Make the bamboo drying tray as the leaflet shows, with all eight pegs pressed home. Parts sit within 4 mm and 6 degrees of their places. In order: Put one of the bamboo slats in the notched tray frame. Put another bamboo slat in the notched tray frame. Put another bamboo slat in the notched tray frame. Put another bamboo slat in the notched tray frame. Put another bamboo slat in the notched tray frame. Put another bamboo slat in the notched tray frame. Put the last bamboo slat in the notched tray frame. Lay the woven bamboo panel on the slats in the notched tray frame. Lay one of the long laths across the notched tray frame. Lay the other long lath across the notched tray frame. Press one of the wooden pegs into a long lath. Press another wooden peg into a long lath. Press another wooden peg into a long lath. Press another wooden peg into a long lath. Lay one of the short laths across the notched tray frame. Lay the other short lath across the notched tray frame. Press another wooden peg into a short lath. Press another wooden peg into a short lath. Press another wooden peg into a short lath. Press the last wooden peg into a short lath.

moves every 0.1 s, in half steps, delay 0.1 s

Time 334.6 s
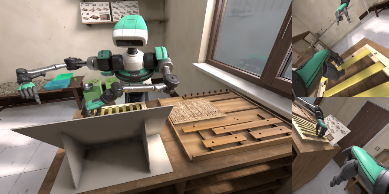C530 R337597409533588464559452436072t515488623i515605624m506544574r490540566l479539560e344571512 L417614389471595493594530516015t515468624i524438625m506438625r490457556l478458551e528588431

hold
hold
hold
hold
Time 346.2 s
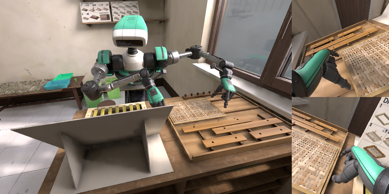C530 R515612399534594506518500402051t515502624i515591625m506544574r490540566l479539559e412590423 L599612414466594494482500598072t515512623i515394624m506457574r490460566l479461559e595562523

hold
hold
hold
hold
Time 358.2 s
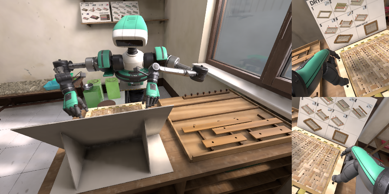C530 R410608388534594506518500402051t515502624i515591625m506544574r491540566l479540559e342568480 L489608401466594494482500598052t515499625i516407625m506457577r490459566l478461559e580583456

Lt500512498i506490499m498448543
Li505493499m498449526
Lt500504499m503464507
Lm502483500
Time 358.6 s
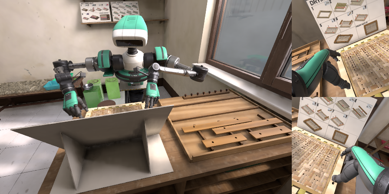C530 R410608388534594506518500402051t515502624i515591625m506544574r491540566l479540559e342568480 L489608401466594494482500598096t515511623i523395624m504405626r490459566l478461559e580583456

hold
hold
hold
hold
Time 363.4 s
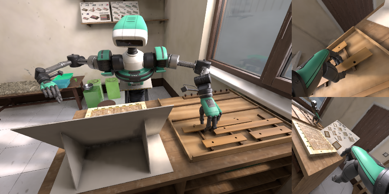C530 R368597410535588467563452439051t515502624i515591625m506544574r491540566l479540559e346567520 L562618369500600500482500598028t515474624i524431625m506431625r490459564l479461558e591577471

L500498500t503470489i498518495m500515495l501499498
L500494500t502473490i498516495m499514495r500500497l500500498
L500484500t502476492i497514496m499512496l500500498
L500474500t502480494i498511497m499509497r499500497l500500498
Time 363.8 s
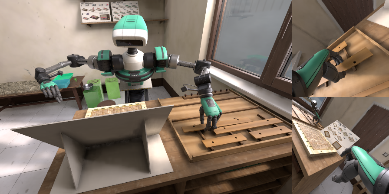C530 R368597410535588467563452439051t515502624i515591625m506544574r491540566l479540559e346567520 L562617368500600500482500598028t515475624i524432625m506431625r491460560l479460555e591577471

L500466500t502483496i498510498m500508498l500499498
L500464500t502484496i499509498r500499497l500499498
L498472501t502485496m500507497r500499498l500499498
Lt502486496i499508498m500507497
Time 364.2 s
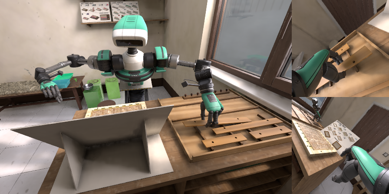C530 R368597410535588467563452439051t515502624i515591625m506544574r491540566l479540559e346567520 L562610368500600500482500598029t515475624i524432625m506431625r490459557l479459552e591576471

L500496500t501485496r500499499l500499499
Lt502482495i499510497m500508497
Lt502478494i499512497m499510497r500498499
Lt502476493m499511496
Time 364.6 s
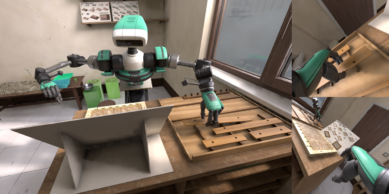C530 R368597410535588467563452439051t515502624i515591625m506544574r491540566l479540559e346567520 L562610368500600500482500598029t515475624i524432625m507431625r490458556l478458551e590576470

Li498512497
hold
Lt502478493m500510496
L499492503500500496500t502478494
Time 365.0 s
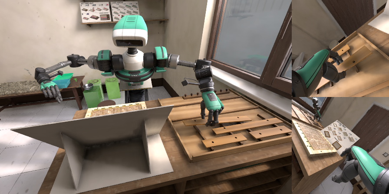C530 R368597410535588467563452439051t515502624i515591625m506544574r491540566l479540559e346567520 L562610368500600500482500598029t515475624i523432625m506431625r490457556l478458551e590576470

L498478501502500489500t502479494i499512497
L494472507503508486500e496486491
L489476517502522489500t502480494i499511497m499509496e505484507
L487484527501532491500t502480495m499509497
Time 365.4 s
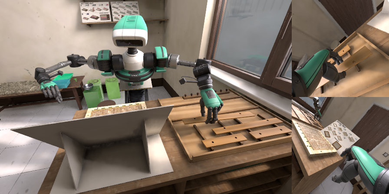C530 R368597410535588467563452439051t515502624i515591625m506544574r491540566l479540559e346567520 L561606369507600501486500599029t515475624i524432625m507431625r490457556l478458551e590574469

L486494531500536496500t502481495i499510498
L486498531500538500500m500508497
L486500531501538502500
L486500531500538500500
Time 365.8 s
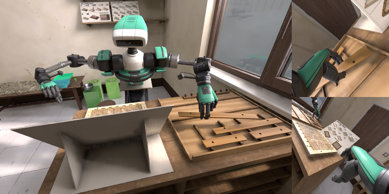C530 R368597410535588467563452439051t515502624i515591625m506544574r491540566l479540559e346567520 L558604376510600499513500599029t515475624i524432626m506431625r490457556l478458551e593573474

L486500531500538500500
L486498531501538502500t502483495
L486498531501538502500t502483496i499509498
L486500531500538500500m500507498
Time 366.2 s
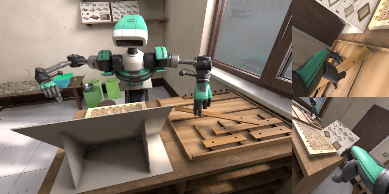C530 R368597410535588467563452439051t515502624i515591625m506544574r491540566l479540559e346567520 L555604382509600496539500592029t515475624i524432626m506431625r490457556l478458551e595573480

L486498531500538500500t502482495m500508497
L486498531500538500500i498510497
L486498531501538502500
L488498530503538501500
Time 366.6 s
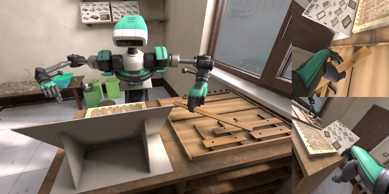C530 R368597410535588467563452439051t515502624i515591625m506544574r491540566l479540559e346567520 L552604388508599493563500577029t515475624i524432625m507431625r490457556l478458551e596572485

L488498530502538499500t502481495
L486500531500538500500t502479494i499511497m499509496
L486500531500538500500
L486500531500538500500m499509497
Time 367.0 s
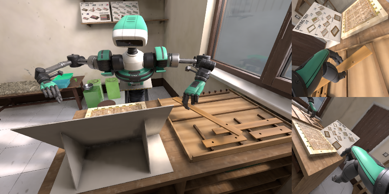C530 R368597410535588467563452439051t515502624i515591625m506544574r491540566l479540559e346567520 L549604395505600492582500557029t515475624i524432625m506431625r490457556l478458551e596572487

L486500531500538500500t502478494
L486500531503538501500
L486500531503536501500
L486498531500536500500
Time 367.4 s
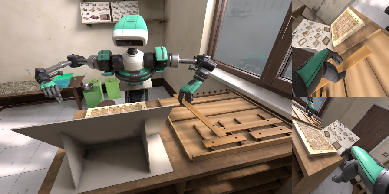C530 R368597410535588467563452439051t515502624i515591625m506544574r491540566l479540559e346567520 L546604401503600491595500532029t515475624i524432625m506431625r490457556l478458551e596572487

L486498531500538500500
L486504529500538500500t502480494e499496492
L488512528500536500500
L490526523500530500500
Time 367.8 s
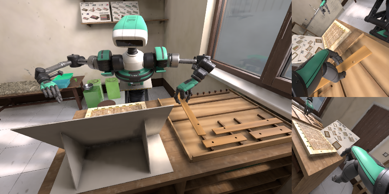C530 R368597410535588467563452439051t515502624i515591625m506544574r491540566l479540559e346568520 L543605408500599490600500505029t515475624i524432625m506431625r490457556l478458551e596572486

L493546516502518499500
L497552510502508499500
L500542504
L500526500
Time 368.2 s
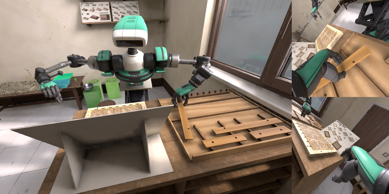C530 R368597410535588467563452439051t515502624i515591625m506544574r491540566l479540559e346568520 L542614411500600491600500493029t515475624i524432625m506431625r490457556l478458551e596573486

L500516500
L500508500
L500506500
hold
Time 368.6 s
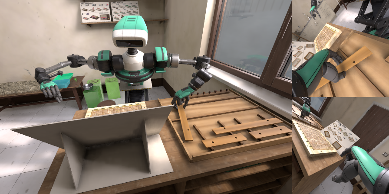C530 R368597410535588467563452439051t515502624i515591625m506544574r491540566l479540559e346568520 L542617411499600491600500493029t515475624i524432625m506431625r490457556l478458551e596574487

hold
hold
Lt501490498i499505499m500505499
Lt499500500i500501500m500501500
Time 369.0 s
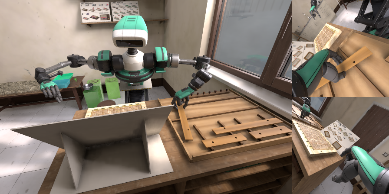C530 R368597410535588467563452439051t515502624i515591625m506544574r491540566l479540559e346568520 L542618411499600491600500493029t515475624i524432625m506431625r490457556l478458551e596574487

Lt500501500i500499500m500499500
Lt500501500i500498500m500498500
Lt500501500i500498500m500497500
Lt500502500i500497500m500497500
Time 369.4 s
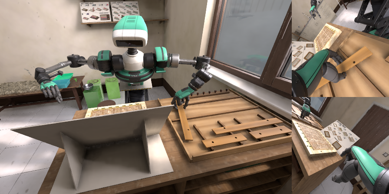C530 R368597410535588467563452439051t515502624i515591625m506544574r491540566l479540559e346568520 L542618411499600491600500493033t515478624i524430625m506429625r490457556l478458551e596574487

Lt500505500i500495500m500496500r500502504l501502502
Lt500504500l501502503
Lm500498500r500502507l500502506
Lm500499500
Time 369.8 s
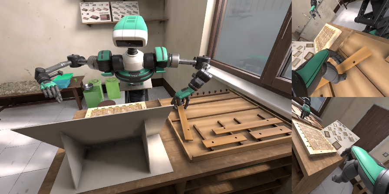C530 R368597410535588467563452439051t515502624i515591625m506544574r491540566l479540559e346568520 L542618411500600491600500493042t515482624i524425625m506425625r490459559l479460554e596574487

Ll500501503
L500494500r500500502l501500502
L500488494503502501500r500500502
L499482481506502500500l500500502
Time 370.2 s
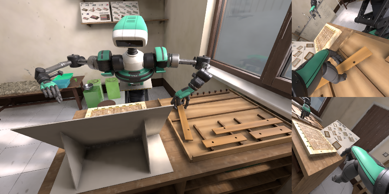C530 R368597410535588467563452439051t515502624i515591625m506544574r491540566l479540559e346568520 L542617411499600491600500493043t515482624i524424625m506425625r490460564l479461558e596574487

L497480465511494500500r500500502
L497480448513482499500l500500501
L496486441511472500500
L496494446506466500500
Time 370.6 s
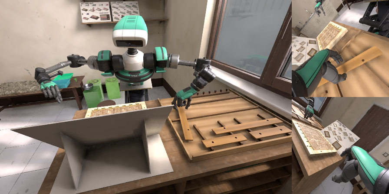C530 R368597410535588467563452439051t515502624i515591625m506544574r491540566l479540559e346568520 L541613402500600499600500501043t515482624i524424625m506425625r490460566l479461560e594576478

L497498460502446499500
L499500481499416498500
R499498503 L501498497497396499500
L500498504497394499500
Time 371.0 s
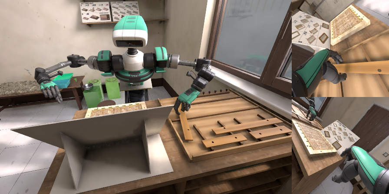C530 R368597410535588467563452439051t515502624i515591625m506544574r491540566l479540559e346568520 L541613395501600501588499547043t515482624i524424625m506425625r490460566l479461560e594576478

L498498505498396501500
L496500501498396501500
L498500501498396501500e501490504
L498500501497392499500
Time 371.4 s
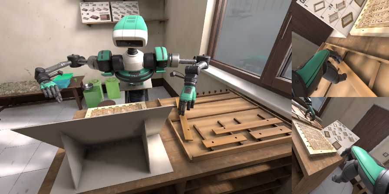C530 R367597410535588467563452439051t515502624i515591625m506544574r491540566l479540559e346568520 L541613396500600501532499595043t515482624i524424625m506425625r490460566l479461560e597573488

L500498500499388498500
L500500500499386498500
L500498500499386498500
L498498501501386497500
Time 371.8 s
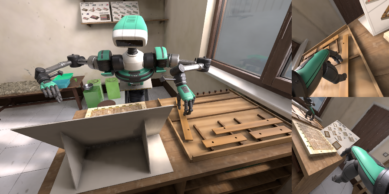C530 R367597410535588467563452439051t515502624i515591625m506544574r491540566l479540559e346568520 L541613396499600500453500588043t515482624i524424625m506425625r490460566l479461560e594574478

L498498501501392497500e447498403
L496500501501410497500e456448425
L499498503503426497500e464416445
L503498503504440499500e468420461
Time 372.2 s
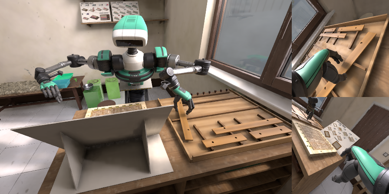C530 R367597410535588467563452439051t515502624i515591625m506544574r491540566l479540559e346568520 L540613395499600499407500536043t515482624i524424625m506425625r490460566l479461560e584573459

L503498501502454499500e475440475
L500498500500472500500
L500498500500488500500
hold
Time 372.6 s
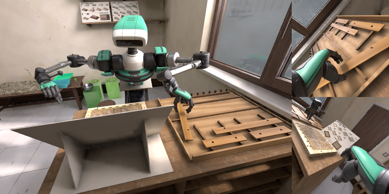C530 R367597410535588467563452439051t515502624i515591625m506544574r491540566l479540559e346568520 L541613396500600500400500508043t515482624i524424625m506425625r490460566l479461560e579560454

hold
hold
hold
L533508498t500501500i500499500m500499500e514482520
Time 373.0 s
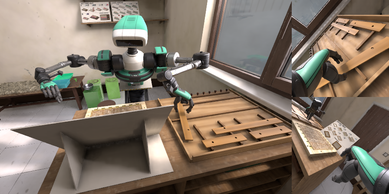C530 R367597410535588467563452439051t515502624i515591625m506544574r491540566l479540559e346568520 L541613396500600500400500507043t515482624i524424625m506425625r490460566l479461560e579561453

L561518498t500503500i500497500m500497500e524476534
L551516499e517480526
L513512499e502488506
L460510503t500498500e473472476
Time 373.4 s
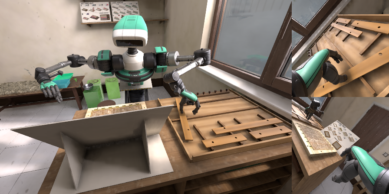C530 R367596410535588466563452439051t515502624i515591625m506544574r491540566l479540559e346568520 L549615395499600500400499507051t515487624i524422625m506422626r490460566l479461560e582557458

L433510505e454460460
L480510499e480470486
L541506495501500497500
L528498500
